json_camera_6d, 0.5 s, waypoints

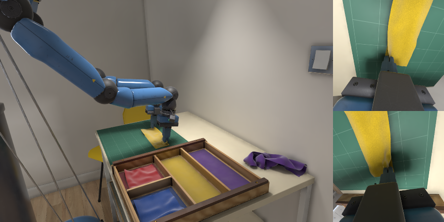R -4 139 1101, -10 97 24, 93 0 38, 2. L -75 84 1287, -10 97 24, -92 0 -38, 2. Base. Camera 1286, -7 -95 -31
{"right": {"position": [-0.004, 0.139, 1.101], "rotation": [-0.365, -0.258, 0.894, 0.926, -0.001, 0.378], "gripper": 0.002}, "left": {"position": [-0.075, 0.084, 1.287], "rotation": [0.369, 0.261, -0.892, -0.924, 0.003, -0.382], "gripper": 0.002}, "base": [0.000, 0.000, 0.000]}

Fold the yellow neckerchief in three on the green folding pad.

{"right": {"position": [-0.004, 0.139, 1.101], "rotation": [-0.365, -0.258, 0.895, 0.926, -0.001, 0.377], "gripper": 0.010}, "left": {"position": [-0.075, 0.083, 1.287], "rotation": [0.369, 0.261, -0.892, -0.924, 0.003, -0.382], "gripper": 0.013}, "base": [0.000, 0.000, 0.000]}
